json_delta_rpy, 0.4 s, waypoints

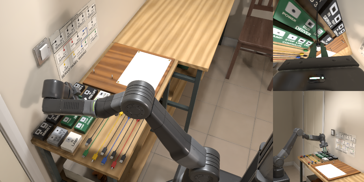R 676 -60 91, -6 -57 -82, 77 -55 32, 14. Base. Camera 99 615 1045, 27 -63 -72, -91 -40 1

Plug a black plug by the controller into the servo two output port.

{"arm": {"position": {"x": 26.4, "y": -10.5, "z": 3.6}, "rotation": {"roll": 14.0, "pitch": -18.8, "yaw": -12.3}, "grip": 0.00}}
